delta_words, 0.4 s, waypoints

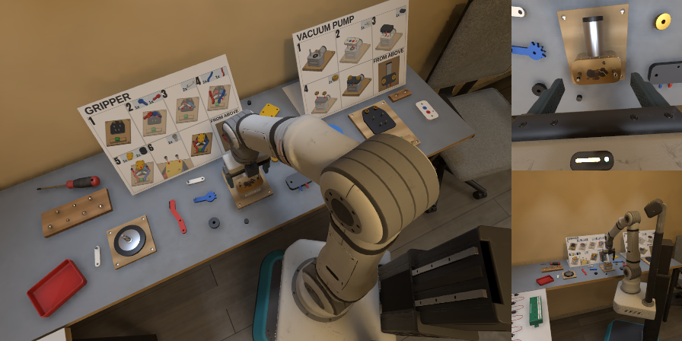R -46 750 380, 0 100 0, 91 0 42, 96. Base. Camera 1651, -3 88 47, 100 3 0

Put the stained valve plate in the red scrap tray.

R left 1 down 38 away 1 tipaway 0 B500500500
